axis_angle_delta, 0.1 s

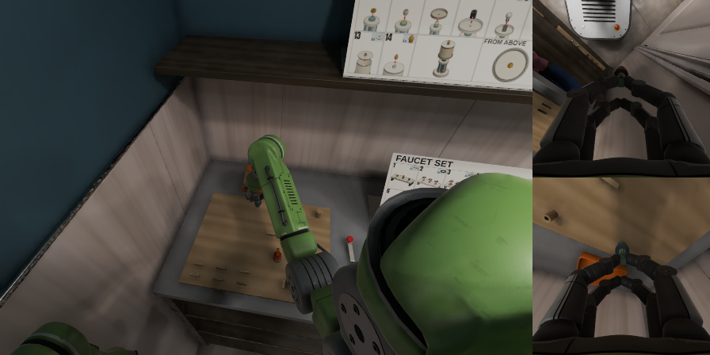R 567 -329 944, 30 -6 -95, 23 97 1, 2, tips 18 -6 147, 18 12 147, -18 4 145, -18 -6 145. L 298 160 951, 0 0 -100, 0 100 0, 2, tips 19 9 146, 18 -9 146, -18 -6 146, -18 5 146. Base. Head -34 47. Camera 98 -45 1607, 56 -38 -73, -56 -83 0

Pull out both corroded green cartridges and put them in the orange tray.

right position: 4.5 -4.5 -0.5; rotation: -0.31 -0.78 -0.55 5.4; gripper: 0.0; thumb: 0.0 1.7 -0.9; index: 0.1 -2.8 -1.5; middle: 0.0 -2.2 -1.3; ring: 0.0 2.2 -1.2
left position: 0.0 0.0 0.0; gripper: 0.0; thumb: 0.0 -1.6 -0.8; index: 0.0 2.4 -1.3; middle: 0.0 2.2 -1.3; ring: 0.0 -2.2 -1.3
base: 0.0 0.0 0.0
